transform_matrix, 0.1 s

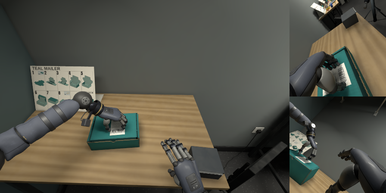R 365 -77 1037, 77 36 -53, 48 22 85, 96, tips 15 -12 123, 21 105 124, 4 106 126, -12 107 122, -28 104 103. L 538 157 972, 0 -1 -100, -21 98 -1, 50, tips 15 -14 125, 21 -79 125, 4 -80 125, -12 -80 122, -28 -83 109. Base. Camera 136 2 1521, 77 2 -64, 3 -100 0
right matrix: -0.425 0.477 0.770 0.365 0.905 0.223 0.362 -0.077 0.001 0.850 -0.526 1.037; gripper: 0.096; thumb: 0.015 -0.012 0.123; index: 0.021 0.105 0.124; middle: 0.004 0.106 0.126; ring: -0.012 0.107 0.122; little: -0.028 0.104 0.103
left matrix: -0.977 -0.215 -0.002 0.538 -0.215 0.977 -0.007 0.157 0.003 -0.007 -1.000 0.972; gripper: 0.050; thumb: 0.015 -0.014 0.125; index: 0.021 -0.079 0.125; middle: 0.004 -0.080 0.125; ring: -0.012 -0.080 0.122; little: -0.028 -0.083 0.109
base: 0.000 0.000 0.000

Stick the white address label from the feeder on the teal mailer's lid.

right matrix: -0.425 0.476 0.770 0.365 0.905 0.223 0.361 -0.076 0.000 0.850 -0.526 1.037; thumb: 0.015 -0.012 0.124; index: 0.021 0.106 0.125; middle: 0.004 0.106 0.125
left matrix: -0.967 -0.253 0.018 0.532 -0.253 0.967 -0.028 0.168 -0.011 -0.032 -0.999 0.990; gripper: 0.091; thumb: 0.015 0.009 0.124; index: 0.021 -0.101 0.125; middle: 0.004 -0.103 0.125; ring: -0.012 -0.100 0.122; little: -0.028 -0.100 0.105
